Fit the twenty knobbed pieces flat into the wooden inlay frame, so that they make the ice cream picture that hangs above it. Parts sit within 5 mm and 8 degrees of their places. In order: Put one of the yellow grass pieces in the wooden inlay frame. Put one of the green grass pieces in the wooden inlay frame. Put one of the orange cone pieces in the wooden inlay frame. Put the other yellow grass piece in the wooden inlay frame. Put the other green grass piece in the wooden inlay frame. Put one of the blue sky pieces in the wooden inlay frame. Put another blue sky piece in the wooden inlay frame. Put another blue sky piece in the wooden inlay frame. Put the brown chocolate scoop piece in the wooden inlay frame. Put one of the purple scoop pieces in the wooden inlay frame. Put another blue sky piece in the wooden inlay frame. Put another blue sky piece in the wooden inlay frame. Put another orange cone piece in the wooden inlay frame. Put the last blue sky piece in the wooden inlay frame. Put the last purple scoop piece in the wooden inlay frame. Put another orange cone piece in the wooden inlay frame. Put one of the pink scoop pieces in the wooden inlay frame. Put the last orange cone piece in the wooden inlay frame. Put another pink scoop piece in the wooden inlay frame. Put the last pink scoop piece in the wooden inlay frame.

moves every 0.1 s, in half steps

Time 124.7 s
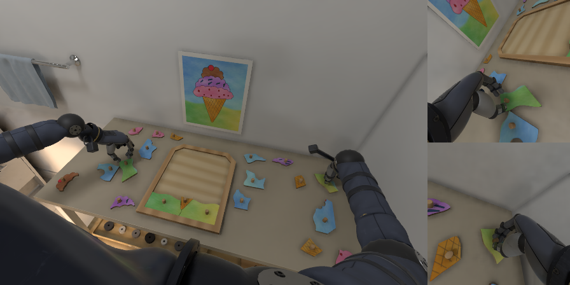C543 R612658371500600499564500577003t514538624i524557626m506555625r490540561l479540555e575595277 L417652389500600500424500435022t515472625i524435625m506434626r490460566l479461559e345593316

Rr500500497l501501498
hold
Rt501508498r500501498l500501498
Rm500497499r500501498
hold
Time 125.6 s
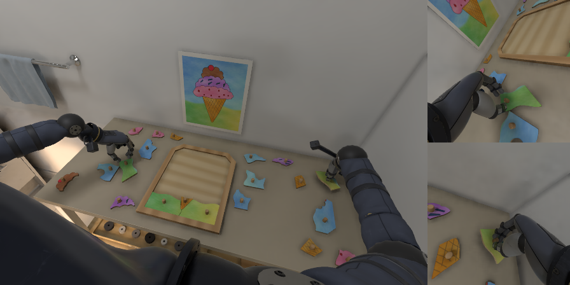C543 R612652371500600499564500577003t514538624i524557626m506555625r490542557l478542551e576593275 L417652389500600500424500435022t515472625i524435625m506434626r490460566l479461559e345593316

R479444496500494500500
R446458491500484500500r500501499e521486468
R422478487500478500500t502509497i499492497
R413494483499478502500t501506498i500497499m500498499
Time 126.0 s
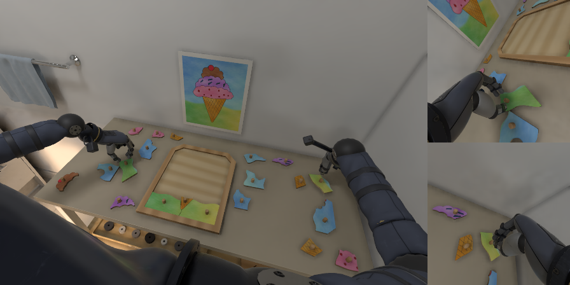C543 R599644369501600500554500584000t515543623i523553624m506553624r490543556l478542551e580591269 L417652389500600500424500435022t515472625i524435625m506434626r490460566l479461559e345593316

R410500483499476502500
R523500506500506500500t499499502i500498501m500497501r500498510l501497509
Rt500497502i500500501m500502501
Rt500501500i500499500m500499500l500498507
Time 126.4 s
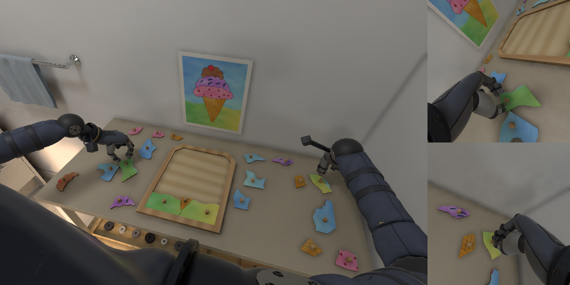C543 R600645369501600500554500584000t515542624i524553626m506553625r490540565l479539559e580591268 L417652389500600500424500435022t515472625i524435625m506434626r490460566l479461559e345593316

R500502500t501509497i499495498m499495498r500500499l500501499
Rt501510496i499494498l501500497
Rt501508497i499496499m500497499r500500498l501500498
Rt500499500i500507502m500493494
